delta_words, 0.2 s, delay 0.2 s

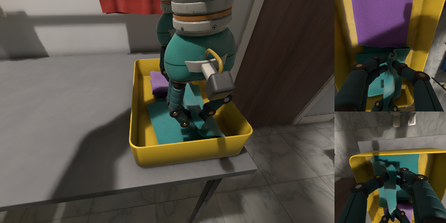R 55 180 185, 12 99 6, -98 13 -12, 2, tips 0 -10 143, 12 10 145, -12 9 145. L 38 179 321, 13 99 1, 98 -14 14, 6, tips 0 12 145, 12 -12 146, -12 -11 146. Base. Head -8 42. Camera 1041, 0 67 74, 100 0 0

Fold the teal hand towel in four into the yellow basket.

R left 28 down 20 near 4 tipnear 1 tipleft 1 close 2t500509496i500493497m500494497 L left 29 down 19 near 4 tipleft 1 close 6t500489495i500510496m500509496 B500500500 E500500
